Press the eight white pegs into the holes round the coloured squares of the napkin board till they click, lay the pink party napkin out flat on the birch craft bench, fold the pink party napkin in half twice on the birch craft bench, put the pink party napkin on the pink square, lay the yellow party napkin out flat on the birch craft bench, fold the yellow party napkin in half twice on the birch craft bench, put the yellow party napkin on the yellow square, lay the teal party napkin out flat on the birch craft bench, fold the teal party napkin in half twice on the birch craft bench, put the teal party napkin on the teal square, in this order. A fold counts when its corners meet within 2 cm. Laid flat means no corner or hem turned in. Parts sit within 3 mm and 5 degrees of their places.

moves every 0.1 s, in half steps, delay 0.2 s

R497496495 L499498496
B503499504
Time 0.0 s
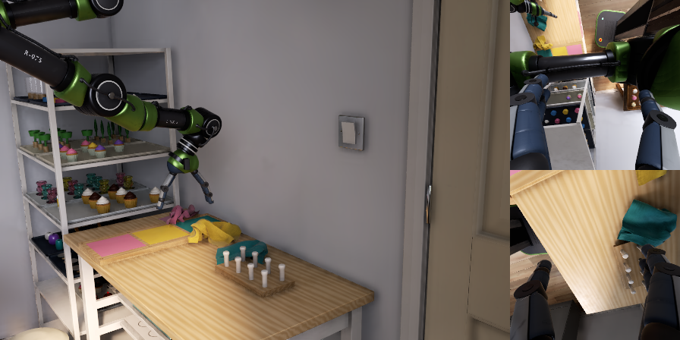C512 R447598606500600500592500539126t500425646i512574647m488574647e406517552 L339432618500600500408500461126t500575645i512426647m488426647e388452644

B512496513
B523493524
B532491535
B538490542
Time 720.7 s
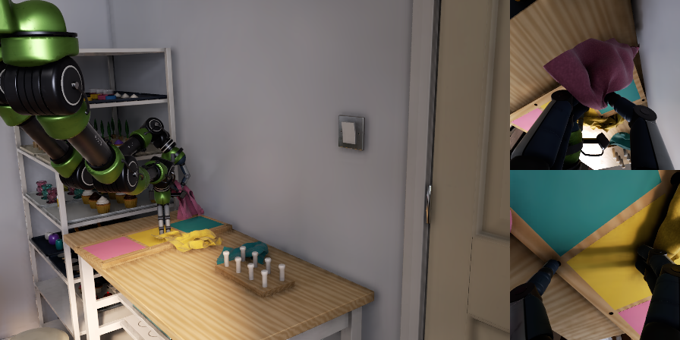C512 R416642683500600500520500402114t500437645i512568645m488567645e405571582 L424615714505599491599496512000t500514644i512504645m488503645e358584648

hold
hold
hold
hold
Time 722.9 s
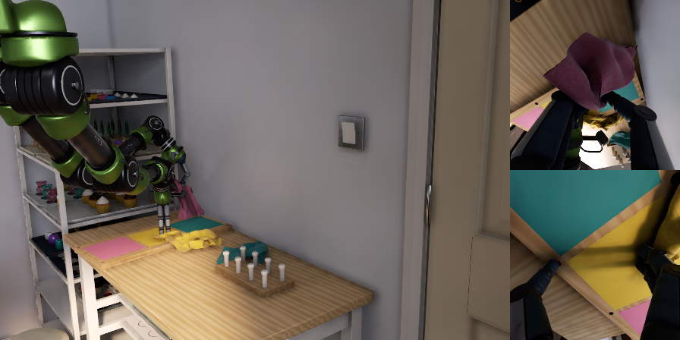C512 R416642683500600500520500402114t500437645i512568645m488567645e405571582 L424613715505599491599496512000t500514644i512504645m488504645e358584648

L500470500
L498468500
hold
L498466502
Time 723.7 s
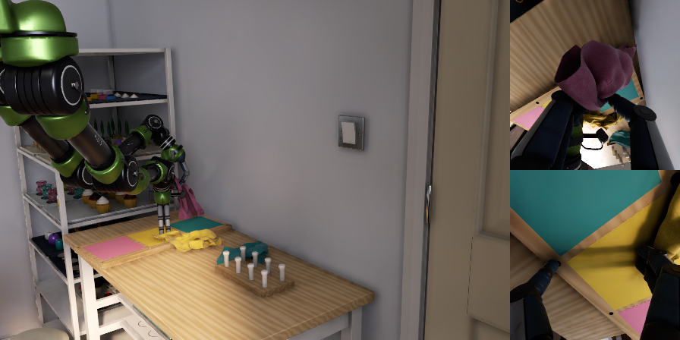C512 R416642683500600500520500402114t500437645i512568645m488567645e405571582 L423612715505599491599496512000t500514644i512504645m488504645e358584648

hold
hold
hold
hold
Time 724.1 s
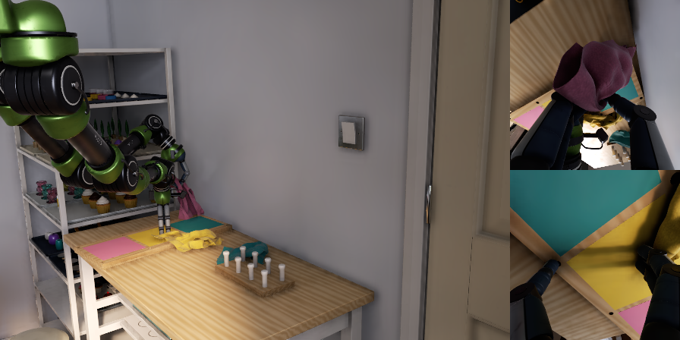C512 R416642683500600500520500402114t500437645i512568645m488567645e405571582 L423612715505599491599496512000t500514644i512504645m488504645e358583649

L500474500
L500472500
L502472500
L502472500
L500470500
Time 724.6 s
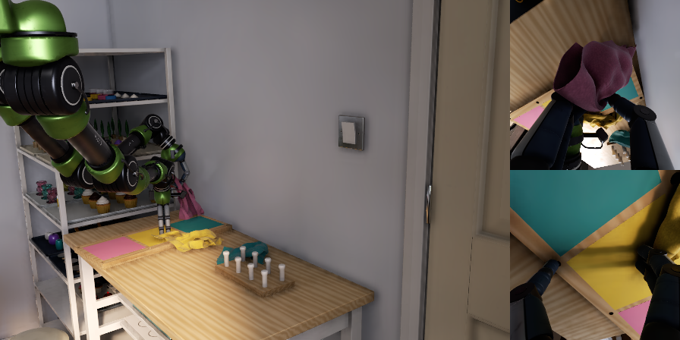C512 R416642683500600500520500402114t500437645i512568645m488567645e405571582 L424612715505599491599496512000t500514644i512504645m488504645e358583649

Li500521486
hold
hold
hold
hold
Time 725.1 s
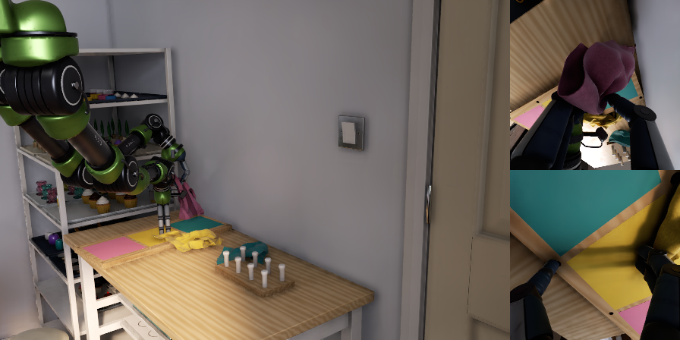C512 R416642683500600500520500402114t500437645i512568645m488567645e405571582 L424611715505599491599496512000t500514644i512504645m488504645e358583649

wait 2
L500472500
L500470500
hold
L500470502
L500468502t500470482
hold
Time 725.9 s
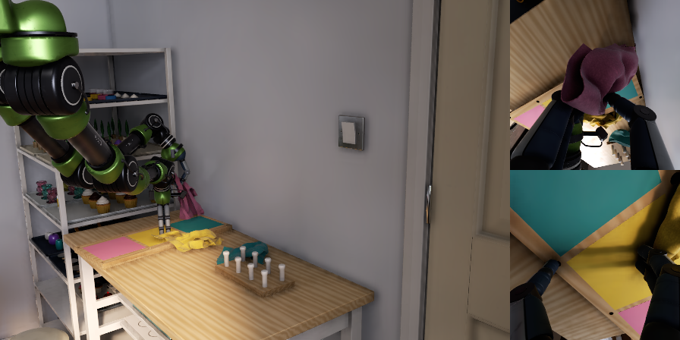C512 R416642683500600500520500402114t500437645i512568645m488567645e405571582 L424611715505599491599496512000t500514644i512504645m488505645e359583649

hold
hold
hold
L500470500
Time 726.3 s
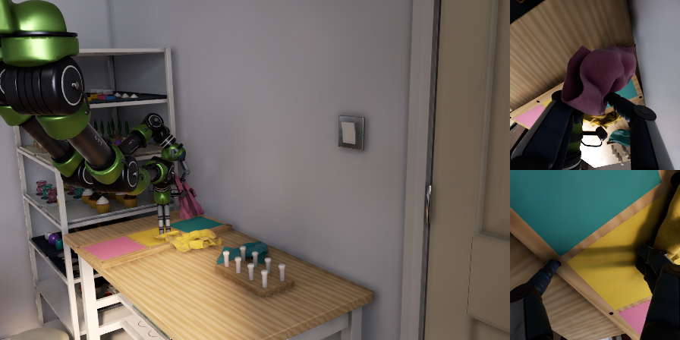C512 R416642683500600500520500402114t500437645i512568645m488567645e405571582 L424611715505599491599496512000t500514644i512504645m488505645e359583649

hold
L500468500
hold
L500466502
L500464502
hold
L500464500
hold
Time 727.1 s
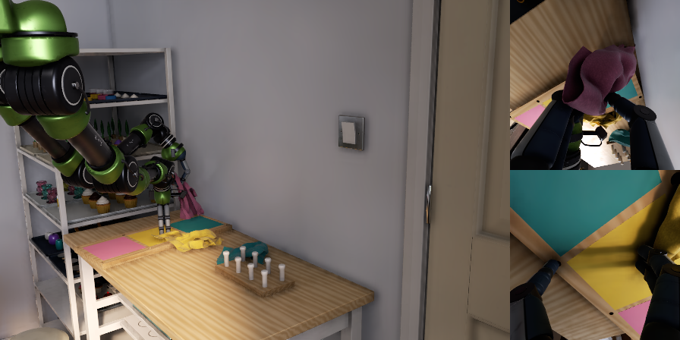C512 R416642683500600501520501402114t500437645i512568645m488567645e405571581 L424610715505599491599496512000t500514645i512504645m488505645e359583649

hold
R506542481
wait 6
R508542481
hold
hold
hold
hold
R506542479
hold
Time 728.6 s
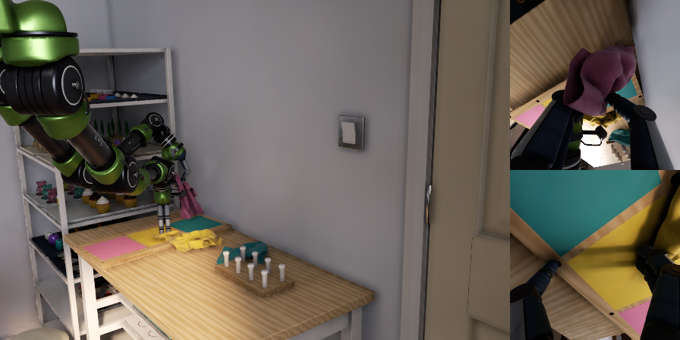C512 R416642684499600501520501402115t500436645i512568645m488567645e405571581 L424610715505599491599496512000t500514645i512504645m488505645e359583649

hold
hold
hold
hold
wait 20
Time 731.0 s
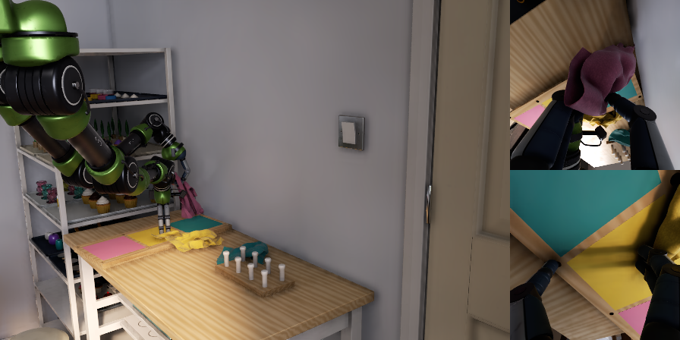C512 R416642684500600501520501402115t500436645i512568645m488567645e405572581 L424610715505599491599496512000t500515645i512504645m488505645e359583649

hold
Lt500469481
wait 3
L500466502
L504466503
L505466505
R508542479 L507466505
L509464506
L509464506
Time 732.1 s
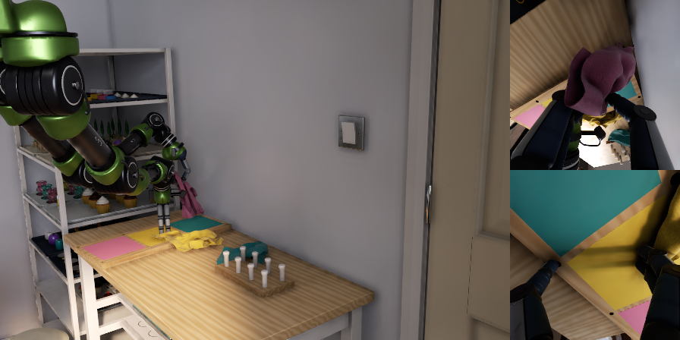C512 R416642684500600501520501402115t500436645i512568645m488567645e405572581 L425610715505599491599496512000t500515645i512504645m488505645e359583649

L507466505
R506542481
hold
hold
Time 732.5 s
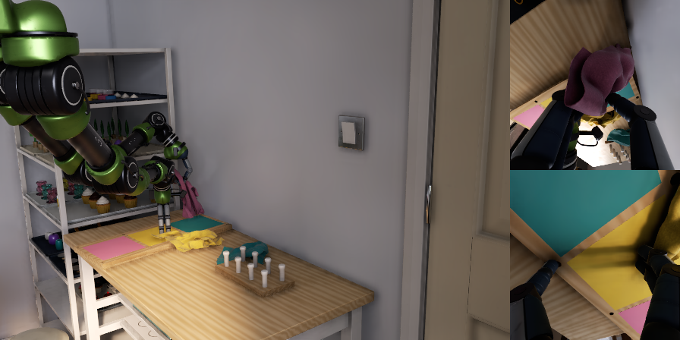C512 R416642683500600501520501402115t500436645i512568645m488567645e405572581 L426610716505599491599496512000t500514645i512504645m488505645e360581650

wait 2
L502466502
L505466505
L507466505
L509466508
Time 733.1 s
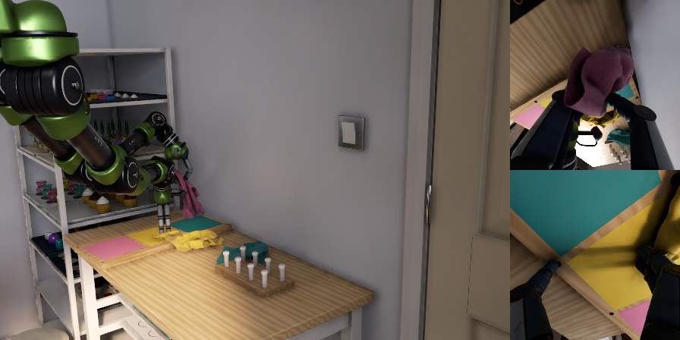C512 R416642683500600501520501402115t500436645i512568645m488567645e405572581 L426610716505599491599496512000t500514645i512504645m488505645e360581650

L509464508
L509464506
L507466505
hold
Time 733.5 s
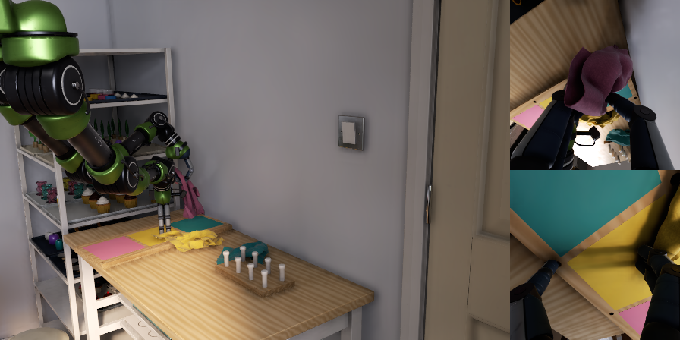C512 R416642683500600501520501402115t500436645i512568645m488567645e405572581 L428609717505599490599496512000t500514645i512504645m488505645e361580651

hold
L502466502
hold
hold
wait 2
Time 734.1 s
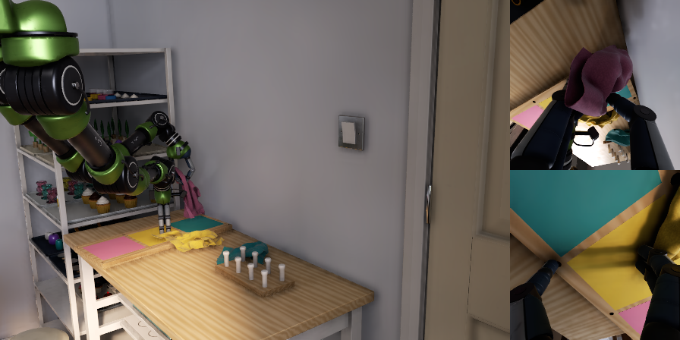C512 R416642683500600501520501402115t500436645i512568645m488567645e405572581 L428609717505599490599496512000t500514645i512504645m488505645e362580652

hold
L505466505
L507464507
L511464508
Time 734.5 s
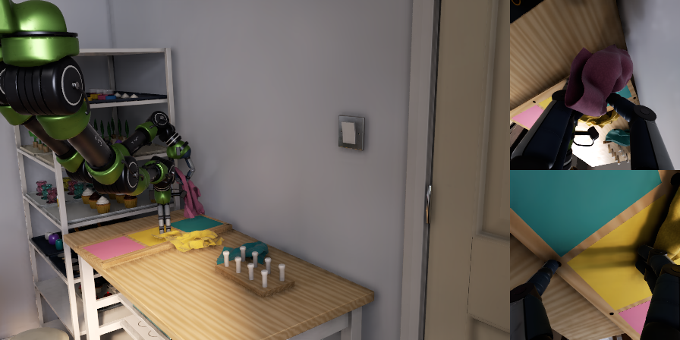C512 R416642683500600501520501402115t500436645i512568645m488567645e405572581 L428609717505599490599496512000t500514645i512504645m488505645e362580652

L511464508
L510464510
L510464510
hold
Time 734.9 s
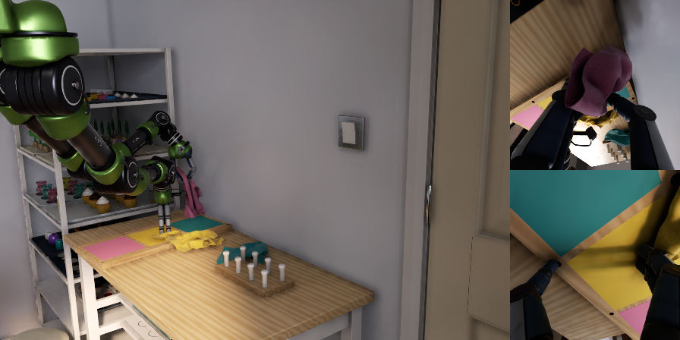C512 R416642683500600501520501402115t500436645i512568645m488567645e405572581 L430609718505599490599496512000t500514645i512504645m488505645e363579652

hold
hold
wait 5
L501464504
L503462505
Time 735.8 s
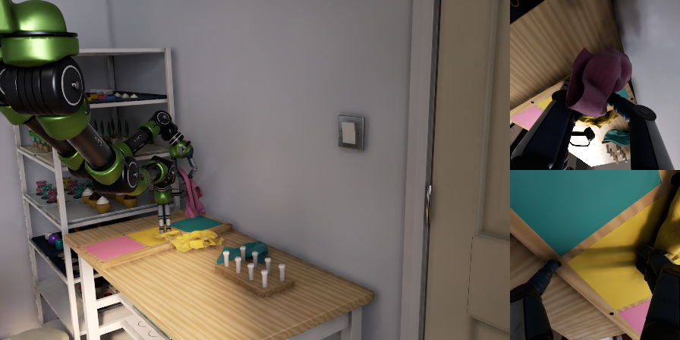C512 R416642683500600501519501402115t500436645i512568645m488567645e405571581 L430609719505599490599496512000t500514645i512504645m488505645e363578653

L503460505
L503460505
L502460502
hold
R502542480
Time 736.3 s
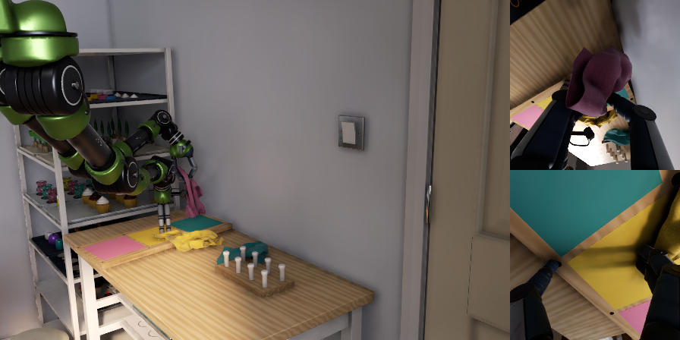C512 R416641684500600501519501402115t500436645i512569645m488568645e405571581 L430608719505599490599496512000t500514645i512504645m488505645e363578653

hold
hold
L503464505
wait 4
L501462504
hold
R504542480 L501460504
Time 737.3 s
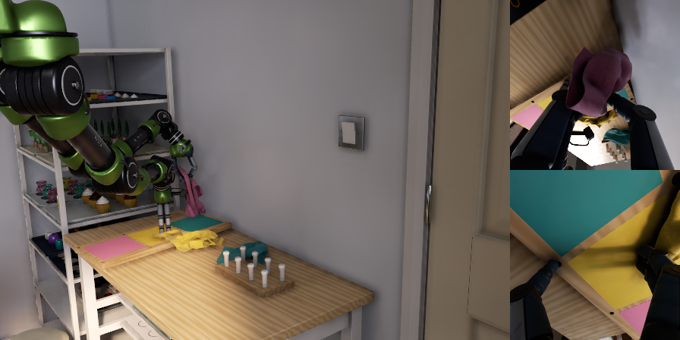C512 R416641684500600501520501402115t500437645i512569645m488568645e405572581 L430608719505599490599496512000t500514645i512504645m488505645e364577653

L501460504
L501460504
L503460505
R504544480
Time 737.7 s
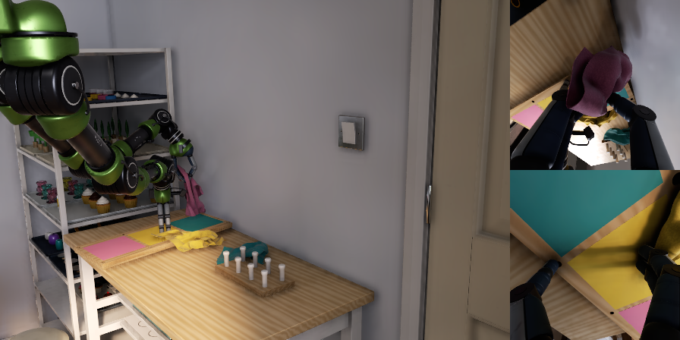C512 R416641684500600501520501402115t500437645i512569645m488568645e405572581 L430608719505599490599496512000t500514645i512504645m488505645e364577653

R504542478
L502462502
hold
hold
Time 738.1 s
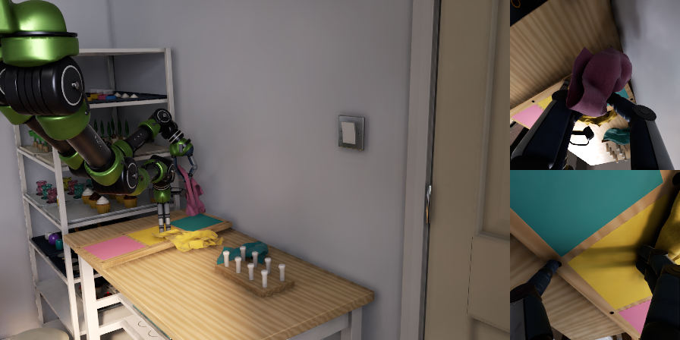C512 R416641683501600502520501402115t500436645i512569645m488567645e405572581 L430607719505599490599497512000t500514645i512504645m488505645e364577654

R504542480
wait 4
L503462505
hold
L502460502
L502460502
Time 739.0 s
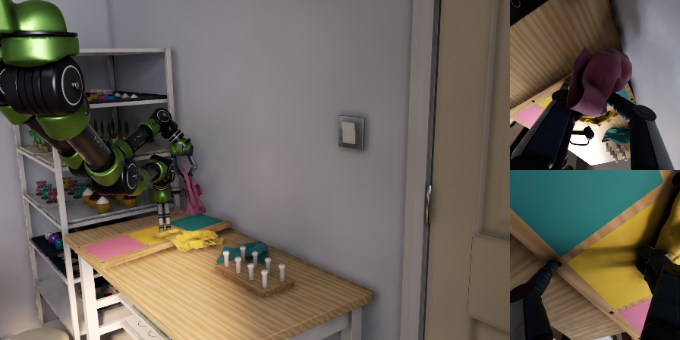C512 R416640683501600502520502402115t500436645i512569645m488567645e405572581 L430607719505599490599496512000t500514645i512504645m488505645e364577654

R504542480
hold
L501462504
hold
R504542480
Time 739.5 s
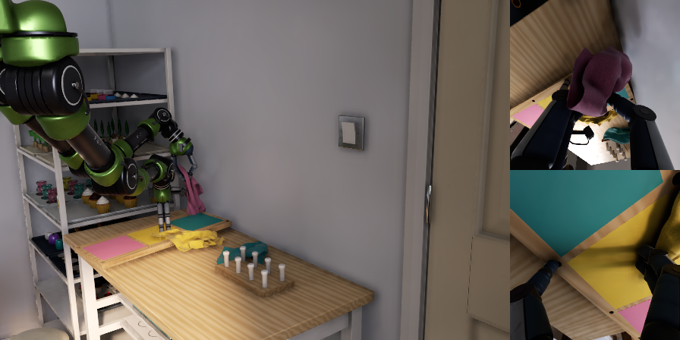C512 R416640683501600502520502402115t500436645i512569645m488567645e405572580 L430606719505599490599496512000t500514645i512504645m488505645e364577654

hold
hold
hold
hold
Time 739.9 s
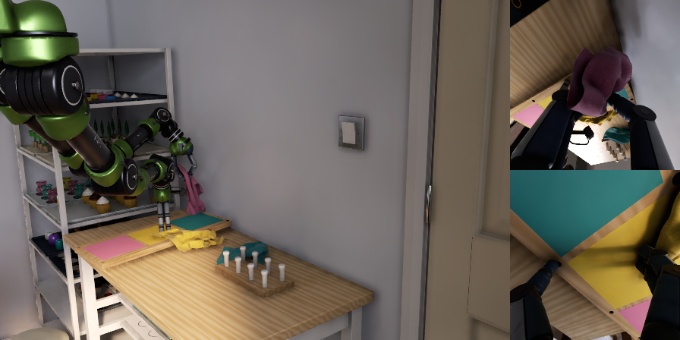C512 R416640683501600502520502402115t500436645i512569645m488567645e405573580 L430606719505599490599496512000t500514645i512504645m488505645e364577654

hold
L502462502
R504542480
L501460504
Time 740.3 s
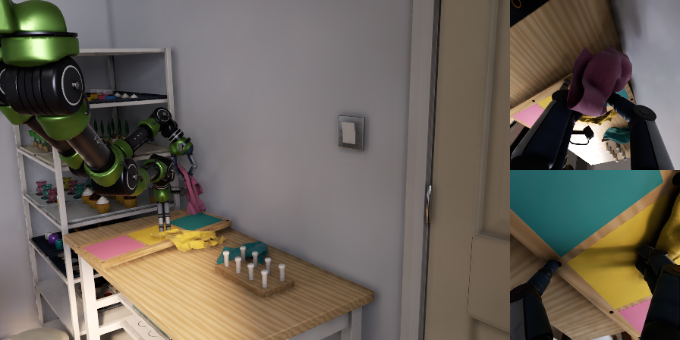C512 R416640683501600502520502402115t500436645i512568645m488567645e405573580 L430606719505599490599496512000t500514645i512504645m488505645e364577654

L501460504
L501460504
L502460502
R506542481
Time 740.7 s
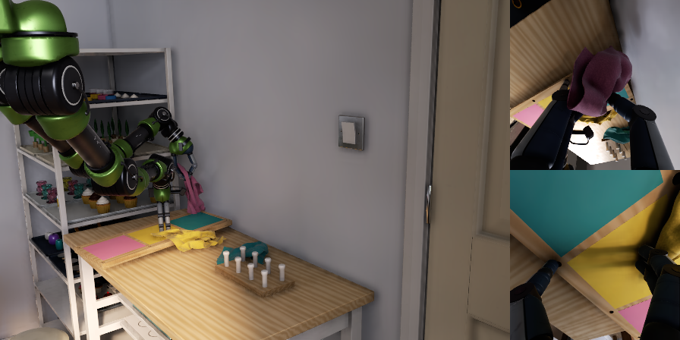C512 R416639683501600502520502402115t500436645i512569645m488567645e405573580 L430606719505599490599496512000t500514645i512504645m488505645e364577654

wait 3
R506542481
hold
hold
L499462504
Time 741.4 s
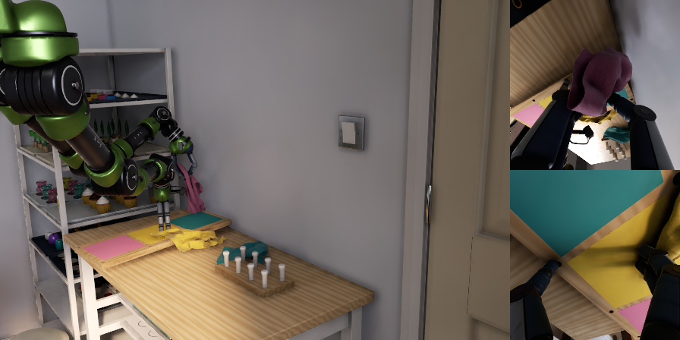C512 R416639683501600502520502402114t500436645i512569645m488567645e405573580 L430605719505599491599496512000t500514645i512504645m488505645e364577654

hold
L499460504
L502460502
R506542481 L502460502
L502460502
hold
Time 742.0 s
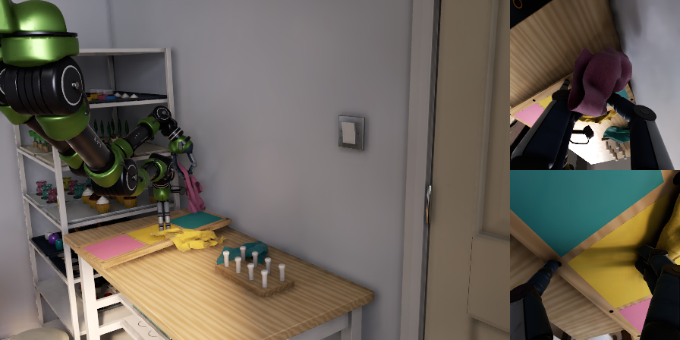C512 R416639683500600502520502402114t500436645i512569645m488567645e405573580 L430605719505599491599496512000t500514645i512504645m488505645e364577654

hold
R506544481
R506542481
hold
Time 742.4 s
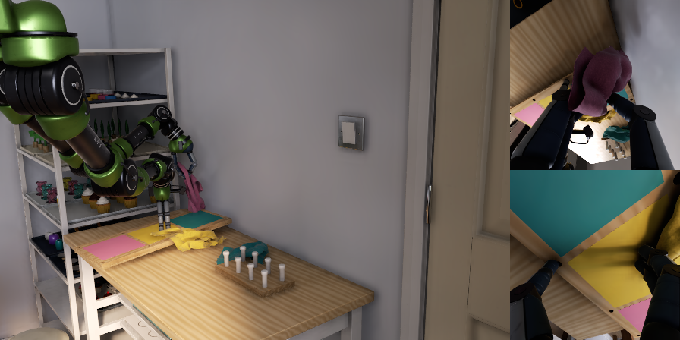C512 R416638683500600502520502402114t500436645i512569645m488566645e405573580 L430604719505599491599496512000t500514645i512504645m488505645e364577654

hold
hold
hold
hold
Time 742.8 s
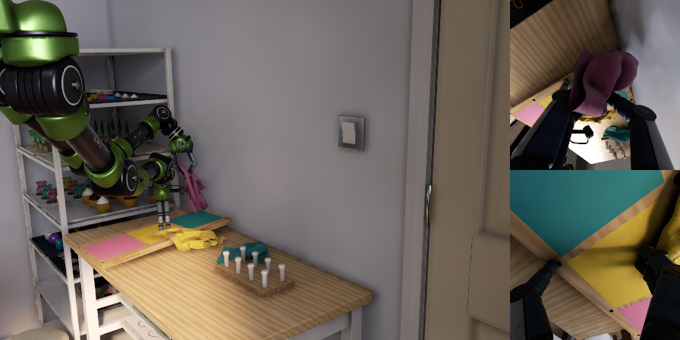C512 R416638683500600503520502402114t500436645i512569645m488566645e405573580 L430604719505599491599496512000t500514645i512504645m488505645e364577654

hold
L500464502
L500462502
hold
L501462504
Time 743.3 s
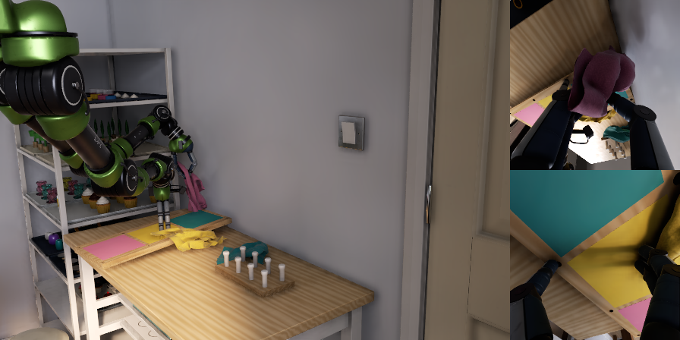C512 R416638683500600502520502402114t500436645i512569645m488566645e405573580 L430604719505599491599496512000t500514645i512504645m488505645e364577654

L501460504
hold
hold
L502462502
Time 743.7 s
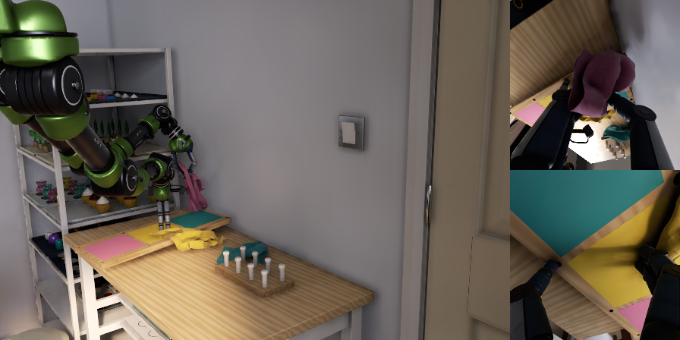C512 R416638683500600503520502402114t500436645i512569645m488566645e405573580 L430603719505599490599496512000t500514645i512504645m488505645e364576654

hold
hold
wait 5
L499460504
hold
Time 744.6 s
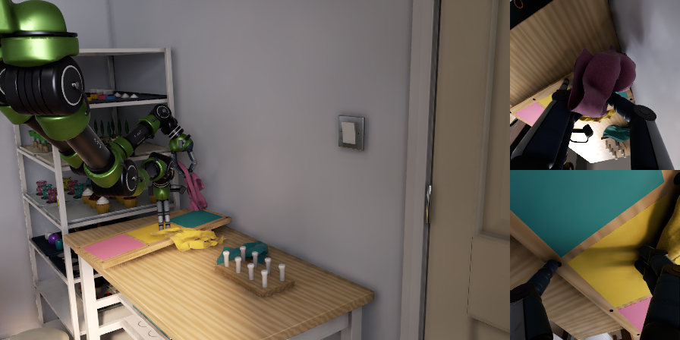C512 R416638683500600503520503402114t500436645i512569645m488566645e405573580 L431603719505599490599496512000t500514645i512504645m488505645e364576654

L500458502
hold
hold
hold
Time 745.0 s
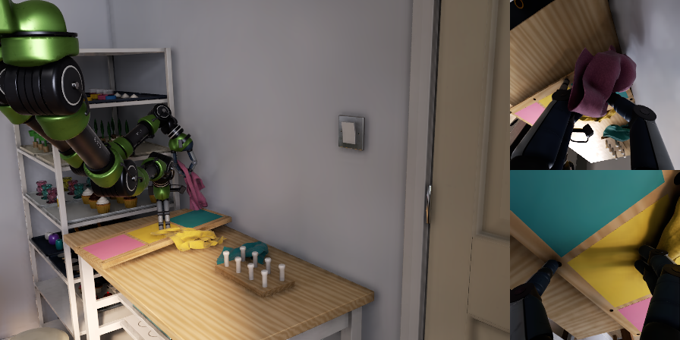C512 R416638683500600503520503402114t500436645i512569645m488566645e405573579 L430603719505599490599496512000t500515645i512504645m488505645e364576655

hold
hold
hold
L501460504
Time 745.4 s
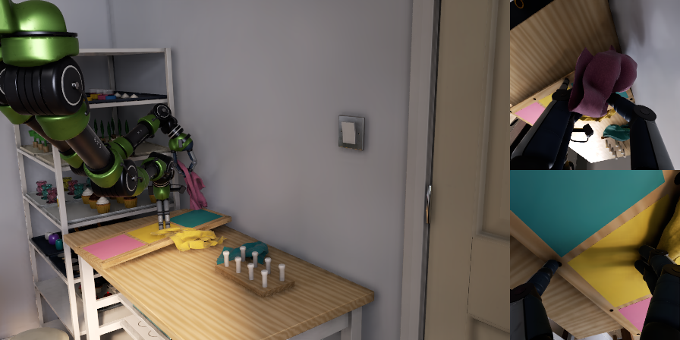C512 R416638683500600503520503402114t500436645i512569645m488566645e405573579 L430602719505599490599496512000t500515645i512504645m488505645e364576654

hold
L500458502
hold
L500458502
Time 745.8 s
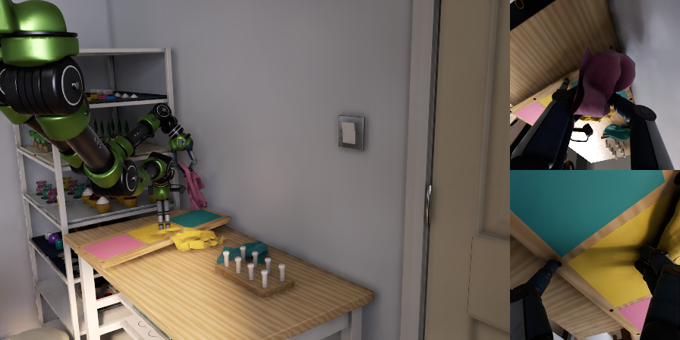C512 R416638683500600503520503402114t500436645i512569645m488566645e405574579 L431602719505599490599496512000t500515645i512504645m488505645e364576655

Li500521485
hold
L500462502
hold
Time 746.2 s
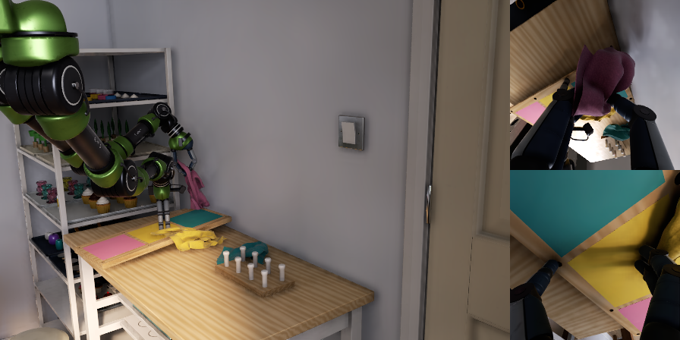C512 R416638683500600503520503402114t500436645i512569645m488566645e405574579 L430601719505599491599496512000t500515645i512505645m488505645e364576655

hold
hold
hold
hold
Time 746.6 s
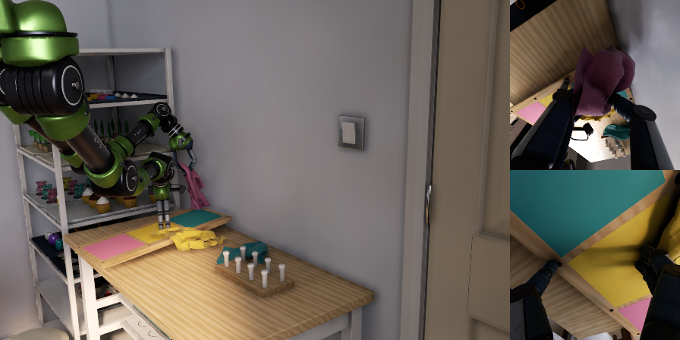C512 R416637683500600503520503402114t500436645i512569645m488566645e405574579 L430601719505599491599496512000t500515645i512505645m488505645e364576655

L500462502
L502460502
hold
L500460502
L500460502
L500458502
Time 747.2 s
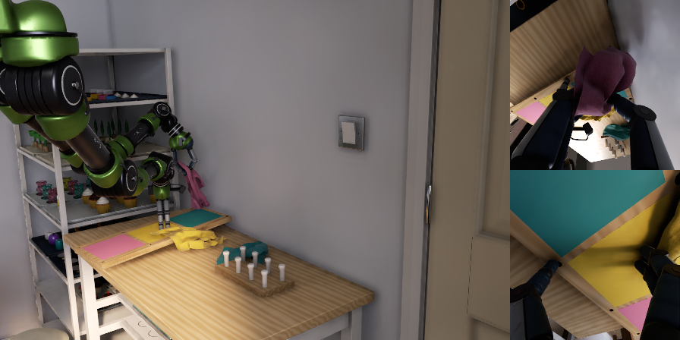C512 R416637684500600503520503402114t500436645i512569644m488566645e405574579 L431601719505599491599496512000t500515645i512505645m488505645e365576655

hold
hold
hold
hold
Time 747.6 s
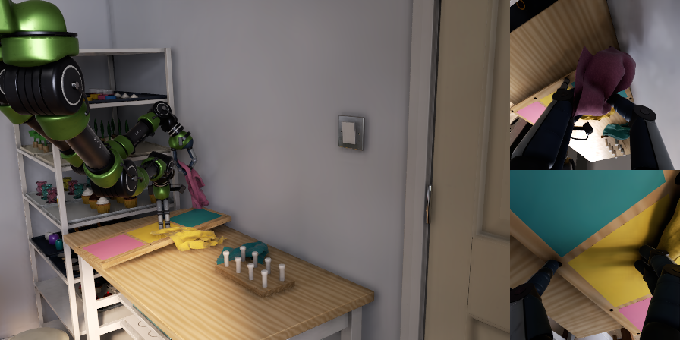C512 R416637684500600503520503402114t500436645i512569644m488566645e404574579 L431600719505599491599496512000t500515645i512505645m488505645e365575655

hold
hold
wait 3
L498466500
hold
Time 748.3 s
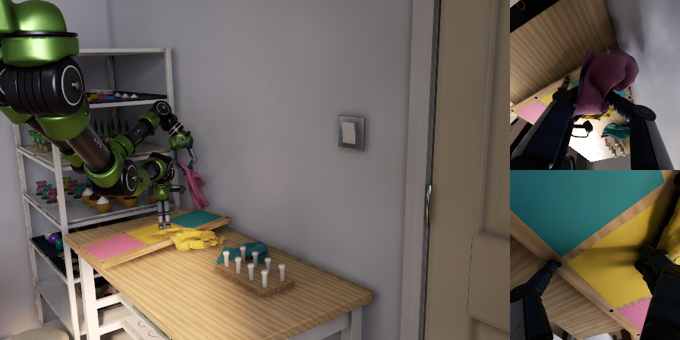C512 R416638684500600503520502402114t500436645i512569645m488565645e405573580 L431600719505599491599496512000t500514645i512504645m488504646e365575655

hold
hold
hold
hold
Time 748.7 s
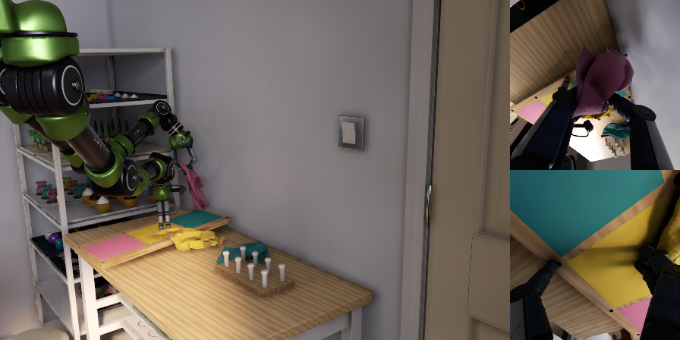C512 R416638683500600502520502402114t500436645i512569645m488565645e405573580 L431600719505599491599496512000t500514645i512504645m488504646e365575655

hold
hold
hold
hold
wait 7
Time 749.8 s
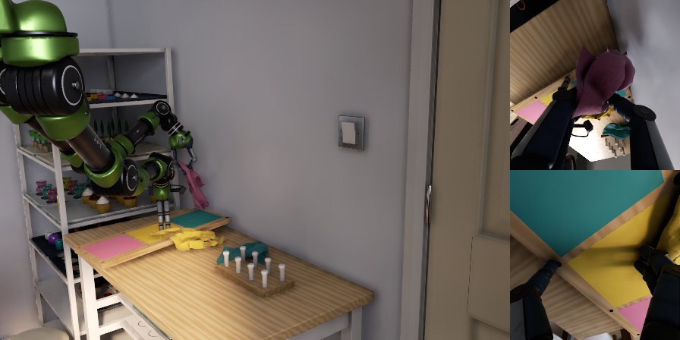C512 R416638683500600502520502402114t500436645i512569645m488565645e405573580 L431600719505599491599496512000t500514645i512504645m488504646e365575655

hold
hold
R506544481
hold
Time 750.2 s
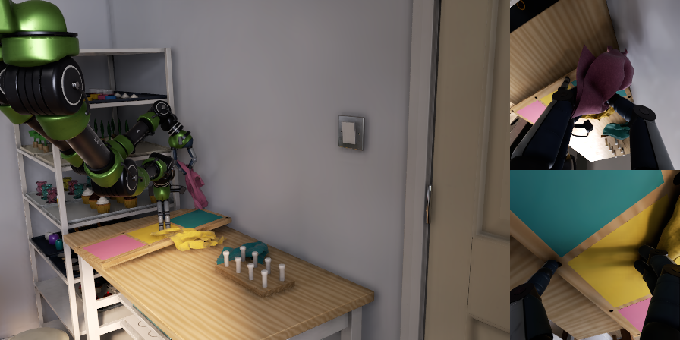C512 R416638683500600502520502402114t500436645i512569645m488565645e405573580 L431600719505599491599496512000t500514645i512504645m488504646e365575655

hold
hold
hold
hold
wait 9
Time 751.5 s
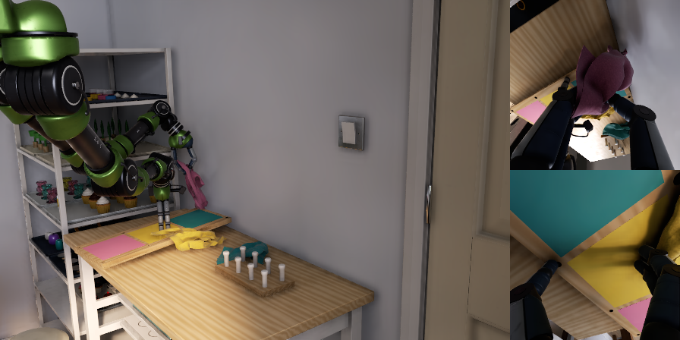C512 R416638683500600502520502402114t500436645i512569645m488565645e405573580 L431600719505599491599496512000t500514645i512504645m488504646e365575655

hold
hold
hold
hold
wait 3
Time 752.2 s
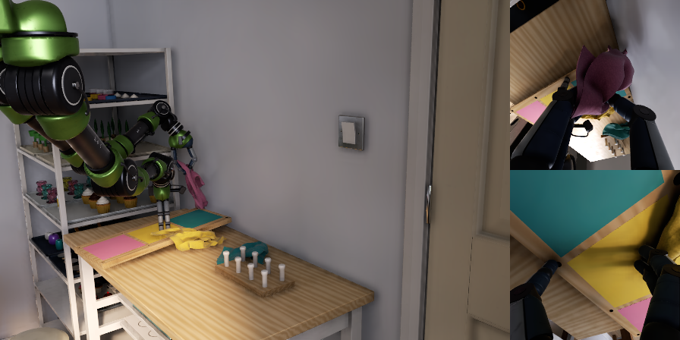C512 R416638683500600502520502402114t500436645i512569645m488565645e405573580 L431600719505599491599496512000t500514645i512504645m488504646e365575655

hold
hold
hold
hold
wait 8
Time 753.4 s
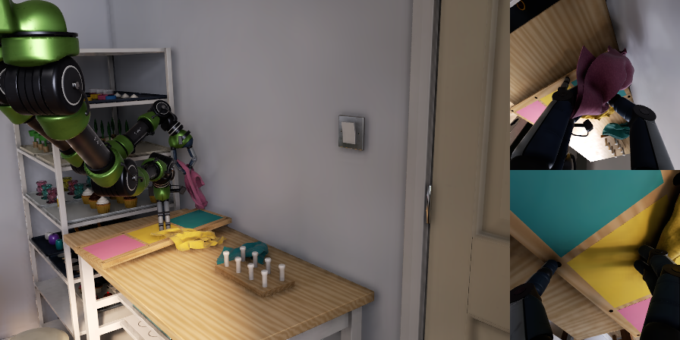C512 R416638683500600502520502402114t500435645i512568645m488565645e405573580 L431599719505599491599496512000t500514645i512504645m488504646e365575655

hold
hold
hold
hold
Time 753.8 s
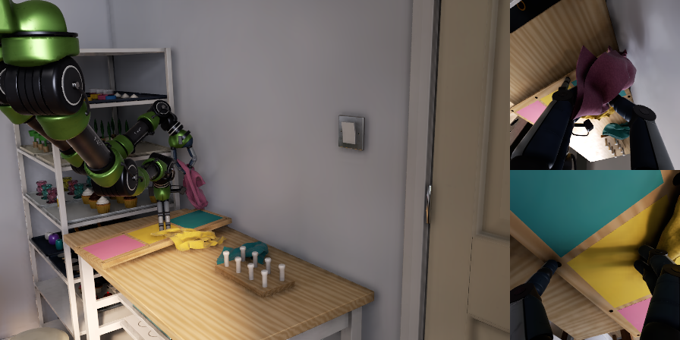C512 R416638683500600502520502402114t500435645i512568645m488565645e405573580 L431599719505599491599496512000t500514645i512504645m488504646e365575655

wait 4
L500474500
L500480500
L500484500
L500486498
